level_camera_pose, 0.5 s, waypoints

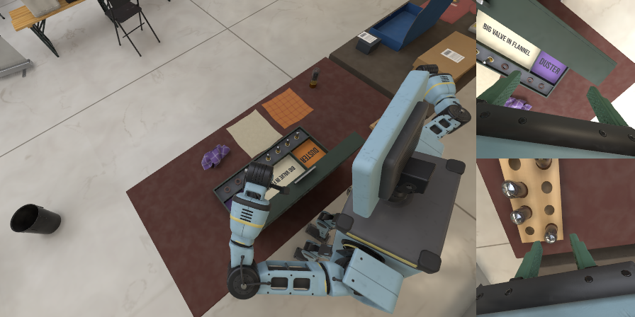R 858 1095 887, -1 100 -1, -66 0 75, 46. L 10 835 261, 0 100 0, -54 0 -84, 110. Base. Camera 2036, -8 89 45, 100 9 0
R715774472499600499434500575046 L502709315500600500446500416110 B500500500

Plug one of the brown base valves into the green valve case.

R720792472500600500439500580046
